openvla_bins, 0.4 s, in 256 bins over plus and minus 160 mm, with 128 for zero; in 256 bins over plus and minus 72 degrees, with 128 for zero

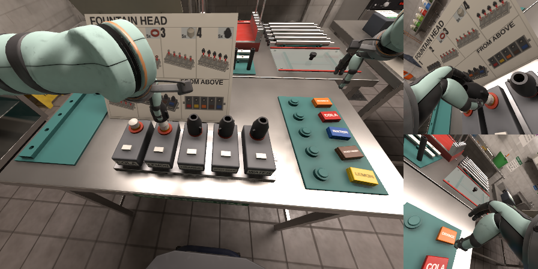R 423 -173 469, 3 59 81, 35 -76 55, 59, tips 13 3 105, 18 75 105, 4 75 105. L -107 -61 381, 3 58 81, 24 79 -57, 32, tips 13 -16 105, 18 -61 106, 3 -59 105. Base. Head 5 37. Camera 403, -3 -59 -81

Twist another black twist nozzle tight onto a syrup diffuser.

128 128 128 128 128 128 188 128 128 128 128 128 128 128 128 128 131 133 133 128 128 128 55 128 128 128 128 127 129 128 128 128 128 128 128 128 128
